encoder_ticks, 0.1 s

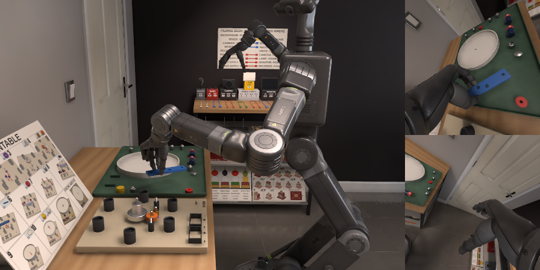R joints 80 87 -37 135 -88 95 -133, 305 -330 353, 0 0 -100, 100 0 0, 96, tips 15 -12 123, 21 106 124, 4 106 125, -13 107 122, -28 104 102. L joints 19 60 -14 100 82 -69 -31, 438 353 87, 0 0 -100, -70 72 0, 23, tips 15 -26 125, 24 -64 125, 6 -64 125, -10 -43 56, -22 -42 51. Torso joints 360. Base. Camera 40 1368 524, 23 -93 -28, -97 -24 1
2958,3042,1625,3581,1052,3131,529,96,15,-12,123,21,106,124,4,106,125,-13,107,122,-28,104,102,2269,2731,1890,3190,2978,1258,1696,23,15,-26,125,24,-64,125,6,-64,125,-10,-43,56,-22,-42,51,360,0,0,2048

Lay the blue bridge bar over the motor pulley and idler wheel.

2955,3046,1623,3584,1050,3126,529,96,15,-12,123,21,106,124,4,106,125,-13,107,122,-28,104,102,2192,2781,1928,3242,2948,1322,1813,8,16,-37,122,23,-58,123,6,-60,123,-10,-43,56,-22,-42,51,362,0,0,2048
